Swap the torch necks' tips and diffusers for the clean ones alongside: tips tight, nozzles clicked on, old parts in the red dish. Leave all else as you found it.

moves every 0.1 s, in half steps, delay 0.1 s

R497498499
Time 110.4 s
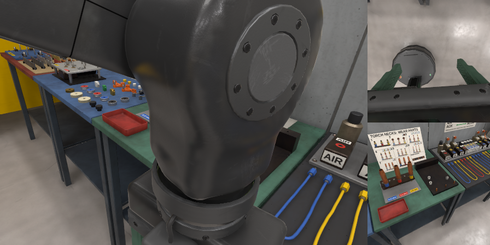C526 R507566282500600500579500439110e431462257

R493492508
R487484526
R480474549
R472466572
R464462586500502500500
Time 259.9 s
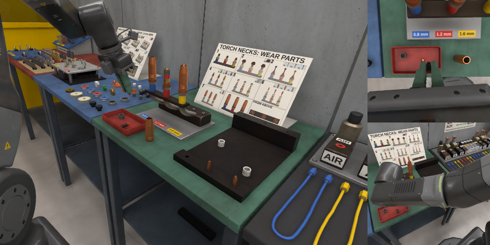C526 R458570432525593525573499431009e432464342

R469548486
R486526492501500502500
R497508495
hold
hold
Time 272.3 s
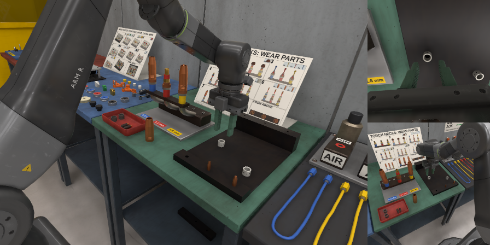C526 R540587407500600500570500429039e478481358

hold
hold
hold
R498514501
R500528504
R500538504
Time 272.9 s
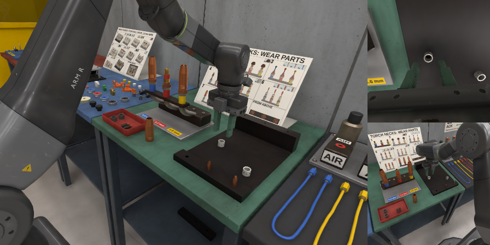C526 R540591408500600500570500429039e479482359

R498538501
R497534499
R499528498
R499516498
hold
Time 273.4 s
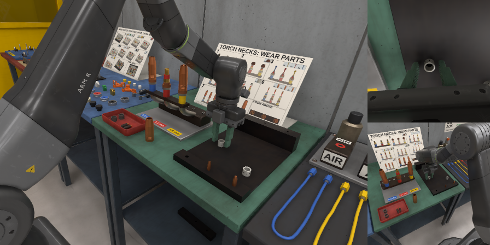C526 R540599409500600500570500429039e481486362

hold
R499498498502500499476
hold
R499498498500500500500
hold
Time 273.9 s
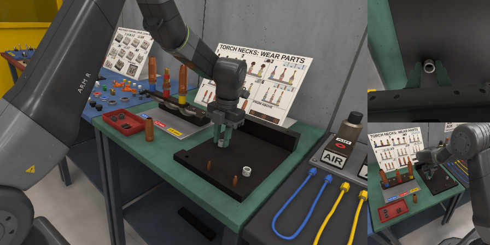C526 R540599408500600500570500429020e481485362

hold
hold
hold
R499498498500500500490
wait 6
R497478502
R494454506
R484432521
R473420534
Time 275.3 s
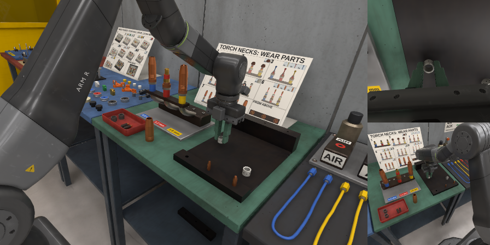C526 R538590411500600500570500429020e478482360

R469410541
R471404542
R475404540
R477406536
R474406536
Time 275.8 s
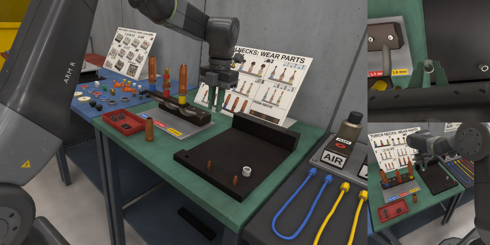C526 R532568421500600500570500429020e470478359

R472408535
R466408536
R461410537
R449420539
R437434539
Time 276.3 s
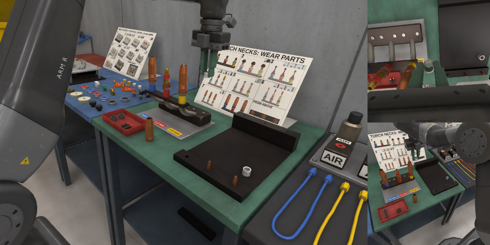C526 R523544431500600500570500429020e464476360

R422448536
R413464534
R407482535
R410496536
R428508528
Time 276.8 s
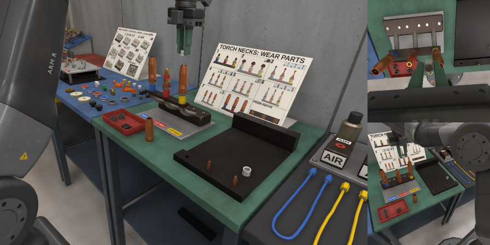C526 R499534443500600500570500429020e454475362

R453514516
R478512506
R493504500
hold
hold
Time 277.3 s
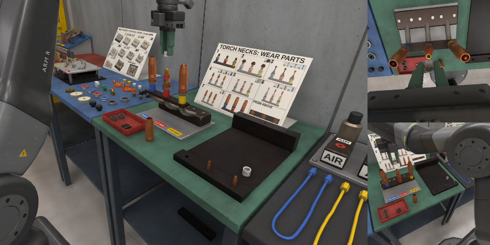C526 R493537445500600500570500429020e451475362

hold
hold
R502498496
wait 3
R498520497
R498540497
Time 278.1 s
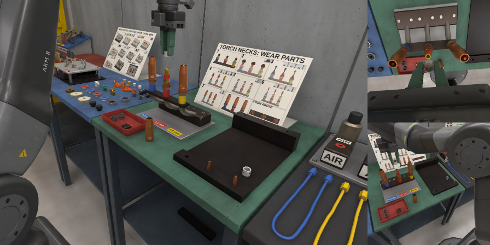C526 R493538445500600500570500429020e452475362

R498538497
R501522497
R501514497
R501512497
R499510498
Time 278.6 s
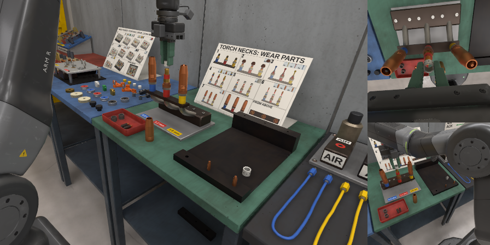C526 R493545445500600500570500429020e452475363

R499510498
R499510498
R499510498
hold
R501502497
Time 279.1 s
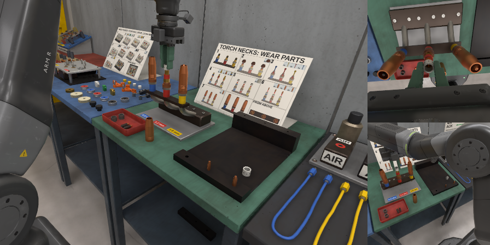C526 R493548445500600500570500429020e452475363

hold
hold
R501506497
R499514498
R499518498
R499516498
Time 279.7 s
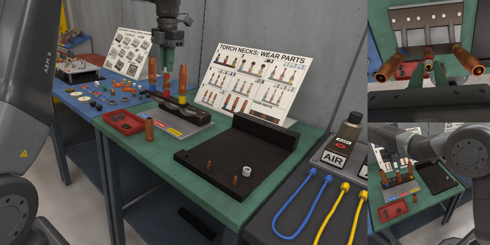C526 R493551445500600500570500429020e452476364

hold
R500502496
hold
hold
R501500497500500500514
R501500497500500500512
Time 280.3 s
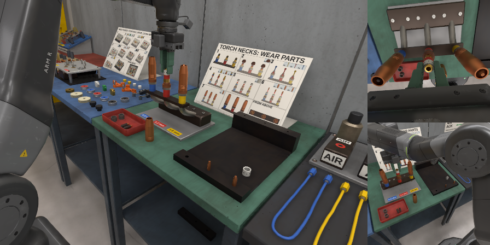C526 R493552445500600500570500429020e452476364

hold
hold
R499494498
R499478498
R500460493
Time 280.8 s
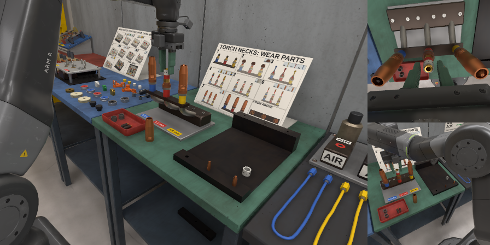C526 R493549445500600500570500429032e452476364

R500456472
R501462446
R505480416500500500503
R515502399
R535528401
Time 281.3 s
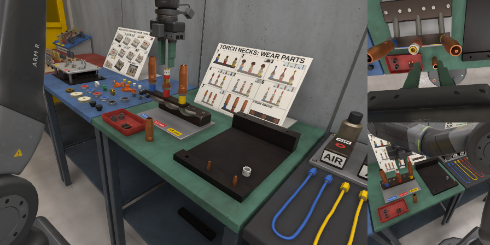C526 R495545427500600500571500429035e450468350

R550548411500500500495
R558556417
R558554417500500500494
R557552416500500500504
R559552415
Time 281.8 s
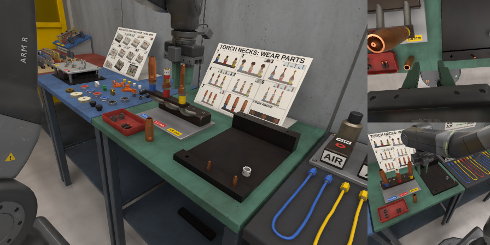C526 R509558407499600501571501429029e454465340

R561550414
R560546412
R556544409
R553542409
R555542408
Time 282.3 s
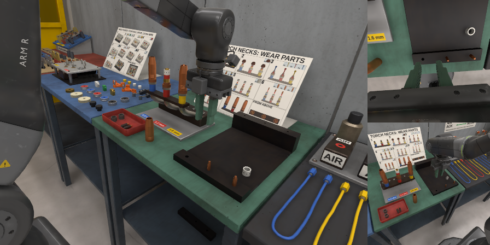C526 R524571383499600501571501429029e461465335

R556542405
R554542406
R551540412
R539534431
R524526454
